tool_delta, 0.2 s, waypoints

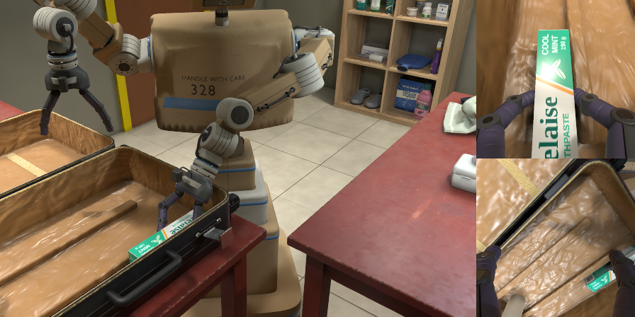R -379 452 959, 0 100 0, 100 0 9, 126, tips 0 -74 146, 0 74 147. L -161 647 812, -47 74 -48, -77 -8 63, 38, tips 0 26 146, 0 -29 146. Camera 689, -1 49 87, 100 1 0

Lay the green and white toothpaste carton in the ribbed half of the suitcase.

R500500500500500500500i500500500 L496500504500500500485t500484495i500524492
